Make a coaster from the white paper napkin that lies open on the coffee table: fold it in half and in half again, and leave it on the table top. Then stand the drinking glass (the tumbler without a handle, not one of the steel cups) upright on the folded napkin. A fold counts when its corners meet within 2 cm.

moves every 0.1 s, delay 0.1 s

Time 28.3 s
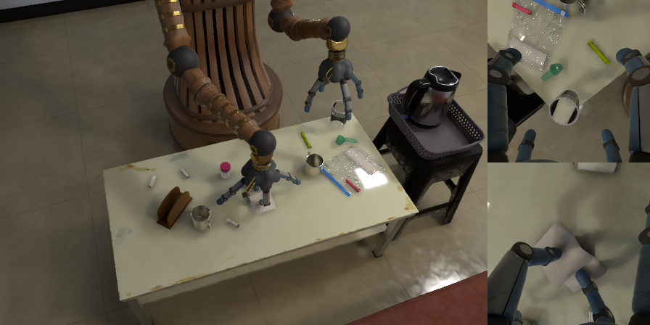C552 R513804453500600500471500596038t500471679i646500658m500529679r354500657e446720532 L584768535510597478405503469195t500610679i610500679m500390679r390500679e537745635

Rt500504500m500495500
R500498500t500504500m500495500
R500498500t500504500m500495500
R500497500t500504500m500495500
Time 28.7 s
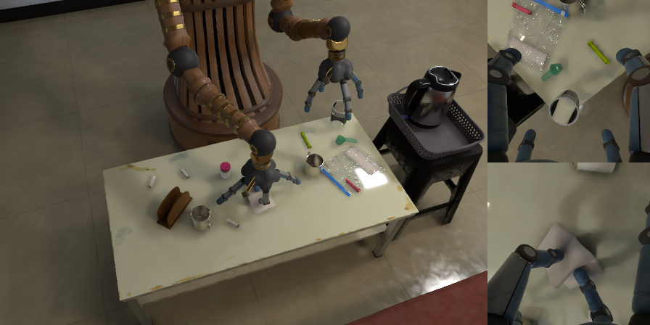C552 R513804453500600500471500596028t500476679i646500658m500524679r354500657e446720532 L584768535510597478405503469195t500610679i610500679m500390679r390500679e537745635

R500497501t500505500m500495500
Rt500505500m500495500
R499498501t500505500m500494500
R499497500t500505500m500494500
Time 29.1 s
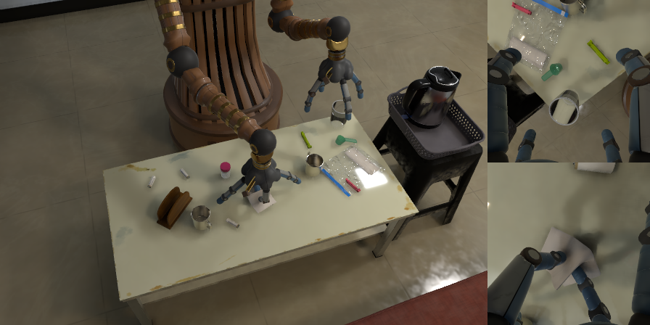C552 R513803453500600500471500596017t500482679i646500658m500519679r354500657e446720532 L584768535510597478405503469195t500610679i610500679m500390679r390500679e537745635

Rt500505500m500494499
R500498501t500505500m500494499
R500498501t500505500m500494500
R500497500t500505500m500495500
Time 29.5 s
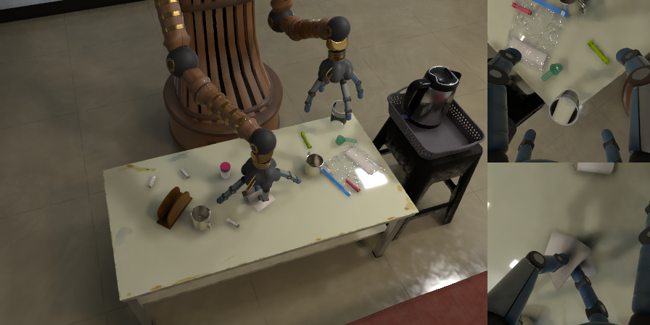C552 R513803453500600500471500596005t500488679i646500658m500512679r354500657e446720532 L584768535510597478405503469195t500610679i610500679m500390679r390500679e537745635

Rt500505500m500495500
Rt500506499m500493501e503500502
R499497501t500507499m500492500
R499493502t500508500m500490499
